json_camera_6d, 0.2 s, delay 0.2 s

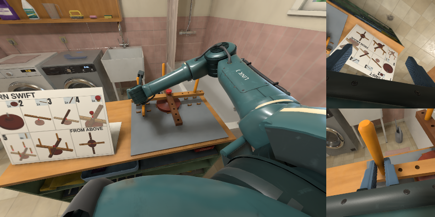R -130 -98 619, -17 -22 96, 98 -14 15, 16. L -351 -61 70, 0 73 69, -87 34 -36, 110. Base. Head -29 43. Camera 495, 0 -73 -69
{"right": {"position": [-0.130, -0.098, 0.619], "rotation": [-0.099, -0.966, -0.237, 0.980, -0.136, 0.147], "gripper": 0.016}, "left": {"position": [-0.351, -0.061, 0.070], "rotation": [0.490, 0.599, -0.633, -0.872, 0.337, -0.356], "gripper": 0.110}, "base": [0.000, 0.000, 0.000], "head": [-0.511, 0.757]}

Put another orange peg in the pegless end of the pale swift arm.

{"right": {"position": [-0.130, -0.100, 0.617], "rotation": [-0.099, -0.966, -0.238, 0.980, -0.136, 0.147], "gripper": 0.007}, "left": {"position": [-0.351, -0.061, 0.070], "rotation": [0.490, 0.599, -0.633, -0.872, 0.337, -0.356], "gripper": 0.110}, "base": [0.000, 0.000, 0.000], "head": [-0.510, 0.757]}
